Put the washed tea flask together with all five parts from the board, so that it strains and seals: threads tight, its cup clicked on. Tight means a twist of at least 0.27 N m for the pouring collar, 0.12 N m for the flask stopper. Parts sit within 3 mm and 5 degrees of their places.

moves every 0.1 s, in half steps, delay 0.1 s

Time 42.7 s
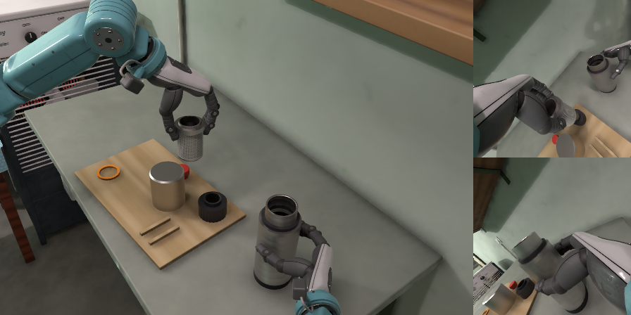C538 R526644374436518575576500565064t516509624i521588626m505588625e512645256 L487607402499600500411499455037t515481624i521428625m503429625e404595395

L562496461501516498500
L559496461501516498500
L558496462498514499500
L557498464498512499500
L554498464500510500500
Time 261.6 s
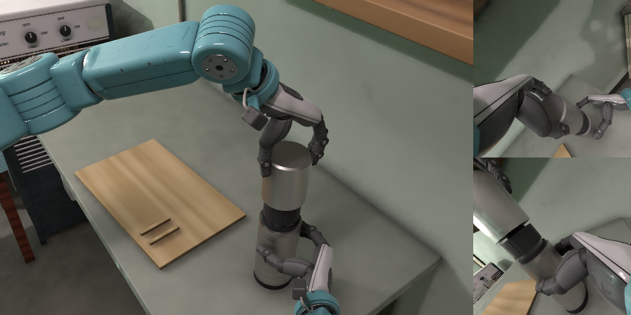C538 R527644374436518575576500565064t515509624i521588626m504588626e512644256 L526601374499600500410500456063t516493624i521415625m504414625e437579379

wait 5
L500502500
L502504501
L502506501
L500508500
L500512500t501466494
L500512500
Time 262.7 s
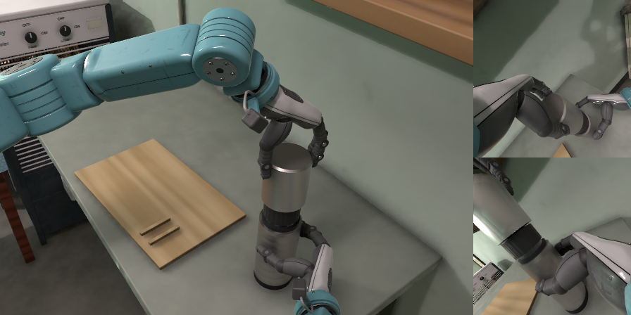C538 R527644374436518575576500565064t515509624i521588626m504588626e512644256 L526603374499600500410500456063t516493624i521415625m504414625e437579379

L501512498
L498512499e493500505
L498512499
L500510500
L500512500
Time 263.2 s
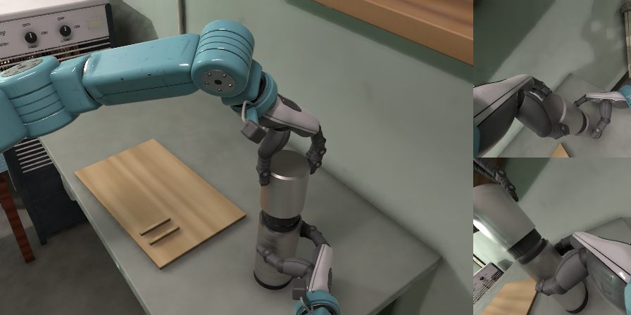C538 R527644374436518575576500565064t515509624i521588626m504588626e513645256 L526606374499600500410500456063t515493624i521415625m504414625e436580380

L499512502
L500512500
L500512500
L500510500
L500510500
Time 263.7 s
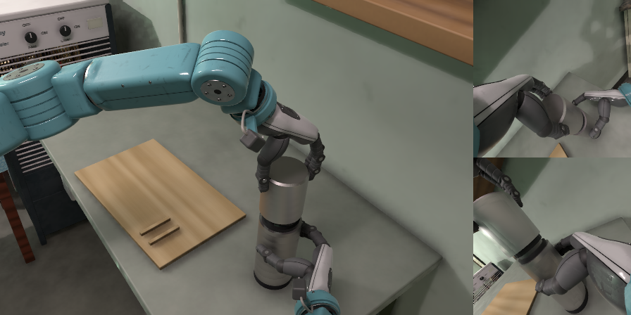C538 R527644374436518575576500565064t515509624i521588626m504588626e513645256 L526609374499600500410500456063t515493624i521415625m504414625e436582381

L500510500
L502512501
L502512501
L501512498
L500508500
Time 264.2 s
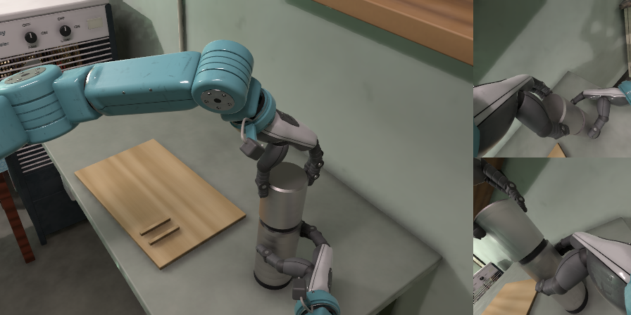C538 R527644374436518575576500565064t515509624i521588626m504588626e513645256 L526612374499600500410500456063t515493624i521415625m504414625e436584381

L500504500
L502504501
L500504500
L500504500
L500504500
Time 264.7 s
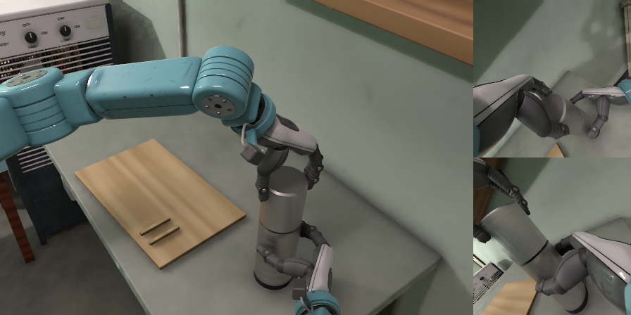C538 R527644374436518575576500565064t515509624i521588626m504588626e513645256 L526614374499600500410500456063t515493624i521415625m504414625e436585381

L500504500
L500504500
Rm501485498 L499506502
hold
L500500500
hold
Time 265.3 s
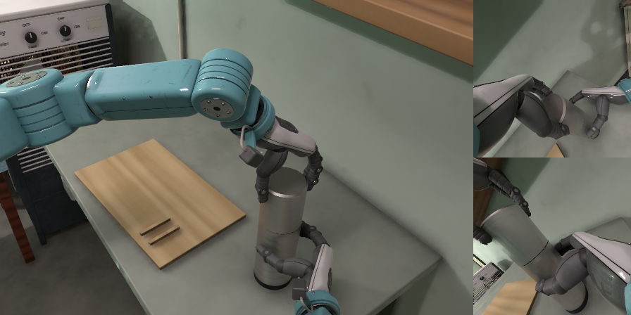C538 R526644374436518575576500565064t515509624i521588626m504588626e512645256 L526614374500600500410500456063t515493624i521415625m504414625e435585381

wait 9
Lt503463493i499526496m501513498
L500506500t503457490i499530494m501515498
L500510500t503456490m501516498
L500514500
L500516503
L500518503
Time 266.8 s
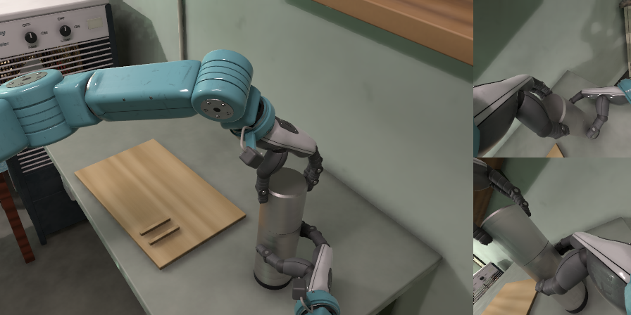C538 R526644374436518575576500565064t515509624i521588626m505588626e513645256 L526615374500600500410500456063t515493624i521416625m504414625e435586381

hold
L499518502
Rt503537493i499476498 L499520502
hold
hold
L499522502
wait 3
L499520502
hold
hold
L499518502
L499516502
L499514502
L500512500
hold
hold
L499512502
L499510502
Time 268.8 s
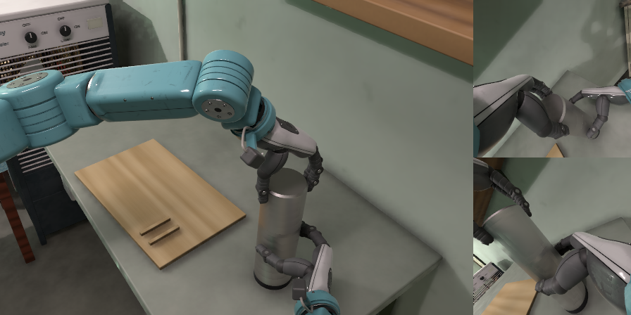C538 R526644374436518575576500565064t515509624i521588626m504588626e513645256 L527615374500600500410500456063t515493624i521416625m504414625e436586381

hold
hold
hold
hold
L499508502
hold
hold
hold
hold
L499506502
hold
hold
L499504502
hold
hold
hold
L500504500
hold
hold
hold
L500502500
hold
hold
L500500500
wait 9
L500498500
hold
hold
hold
hold
hold
hold
hold
Lt502474497i499517498m500509498
Lt500498500i500502500m500501500
Lt500501500i500499500m500499500
Lt500501500i500499500m500499500
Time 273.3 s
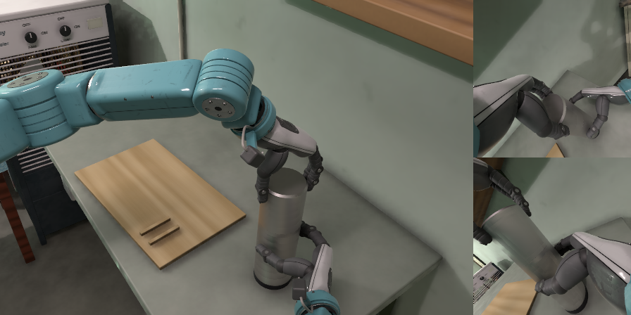C538 R526644374436518575576500565064t515508625i521588626m505588626e512645256 L527615374499600500410499456065t515494624i521415625m504413626e436586381

Lt500501500i500498500m500498500
Lt500502500i500498500m500498500
Lt500508500i500493500m500492500
Lt500510500i500487500m500487500
Lt501510500
Lt501505500i500494500m500495500
hold
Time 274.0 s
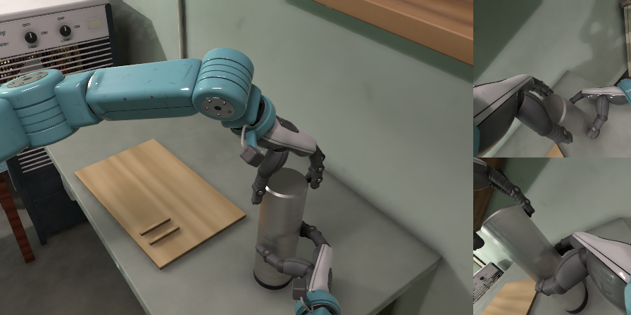C538 R527644374436518575576500565064t515508625i521588626m505588626e513645256 L526614374499600500410500456090t515506624i521401625m504400626e436586381

Lt500499500
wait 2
Rt502522498i499487500m500492499
Rt500502500i500499500m500499500
Rt500499500i500501500m500501500
Rt500499500i500501500m500502500
Rt500499500i500502500m500502500
Rt500498500i500502500m500502500
Rt500490499i500509500m500507500
Rt500487499i500510500m500512500
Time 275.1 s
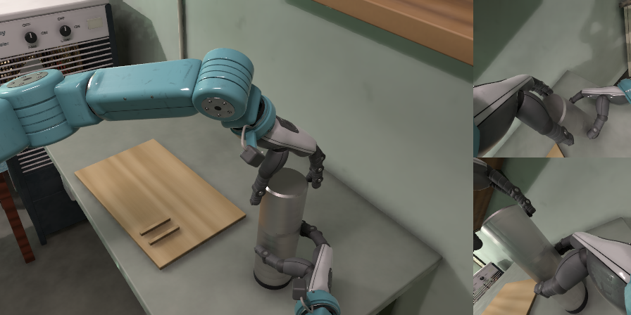C538 R527644374436518575576500565071t515505624i521591626m504591626e512645256 L526614374499600500410500456092t515507624i521400625m504400626e436586381

Rt500485499i500510500m500514500
Rt500489499i500508499
hold
Ri500503499
hold
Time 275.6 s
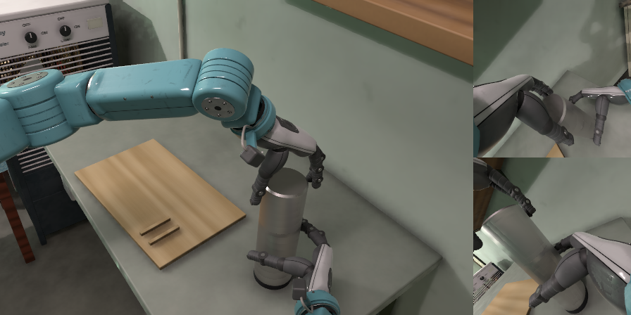C538 R526644374436518575576500565096t515488623i521604625m504606626e512645256 L526614374499600500410500456092t515507624i521400625m504400626e436586381

hold
hold
hold
R506498492 L500482500
R513496485 L501464498
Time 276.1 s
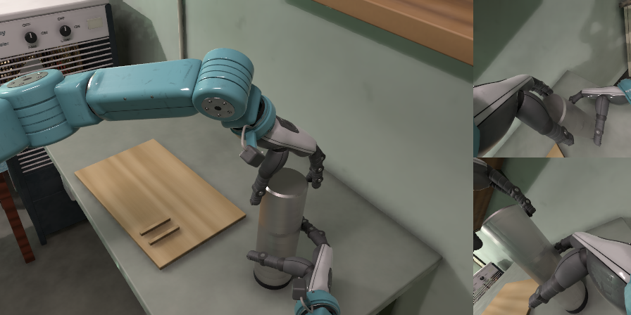C538 R527644374436518575576500565096t515487623i521606624m504606626e512645256 L526614374499600500410499456091t515507624i521400625m504400626e436586381

R518496479 L501454498
R522494477 L500454500
R525494474 L499460502
R526494472 L495470503
R523494470 L478480510
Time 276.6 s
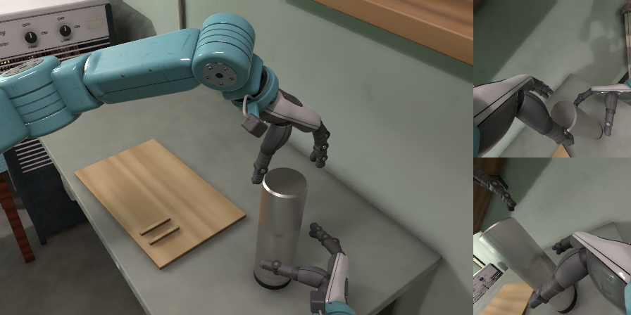C538 R532643368436518575576500565096t515487623i521606624m504606626e515645252 L526603374499600500410500456091t515507624i521400625m504400626e437580380

R524492468 L458486519
R524490468 L440490525
R527490468 L430494527e437502538
R527490465 L428496526499500502500
R524490462 L433496524
